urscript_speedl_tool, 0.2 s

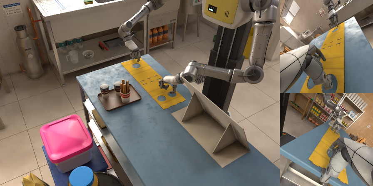R -33 1042 1585, 9 99 -15, 50 -17 -85, 35, tips 14 15 126, 16 87 128, 6 47 80, -11 44 71. L 169 1042 1228, -15 99 8, 87 17 -46, 35, tips 14 -15 126, 16 -86 127, 6 -47 81, -11 -43 71. Base. Camera 1055, 0 66 75, 100 0 0

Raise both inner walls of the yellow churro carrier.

speedl(in_tool([0.000, 0.000, 0.000, 0.00, 0.00, 0.00]), a=5) # right
rq_move(166) # right
set_thumb([0.000, 0.000, 0.000]) # right
set_index([0.000, 0.000, 0.000]) # right
set_middle([0.000, 0.000, 0.000]) # right
set_ring([0.000, 0.000, 0.000]) # right
speedl(in_tool([0.001, -0.007, 0.005, 0.00, 0.00, 0.00]), a=5) # left
rq_move(168) # left
set_thumb([0.000, 0.000, 0.000]) # left
set_index([0.000, 0.000, 0.000]) # left
set_middle([0.000, 0.000, 0.000]) # left
set_ring([0.000, 0.000, 0.000]) # left
set_base([0.000, 0.000, 0.00])
